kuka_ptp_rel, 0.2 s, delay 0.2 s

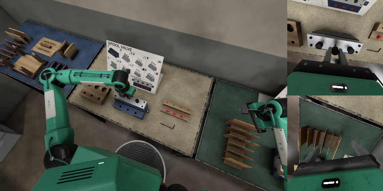R joints 92 79 -76 102 -86 105 91, 501 -518 232, 0 0 -100, 92 39 0, 110. L joints 94 40 -86 120 96 -94 74, 476 133 177, 0 0 -100, -10 -99 0, 23. Torso joints 595. Base. Camera 209 -113 942, 36 18 -92, 31 -95 -7

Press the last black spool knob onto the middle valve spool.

R: GRIP(110.0)
L: PTP_REL {A1 -0.51, A2 0.00, A3 -0.30, A4 0.08, A5 -0.65, A6 0.36, A7 0.03}
L: GRIP(0.0)
